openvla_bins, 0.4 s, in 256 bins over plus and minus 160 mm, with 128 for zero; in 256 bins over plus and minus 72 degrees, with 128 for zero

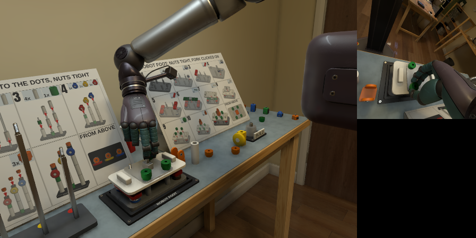R -72 77 578, 5 95 32, 26 30 -92, 13, tips 17 33 124, 24 61 124, 6 61 125, -10 43 56, -22 42 51. Base. Camera 329, -6 -95 -31

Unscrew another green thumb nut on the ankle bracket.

129 128 129 127 105 120 0 127 122 131 128 132 130 128 131 129 128 128 128 128 128 128 128 128 128
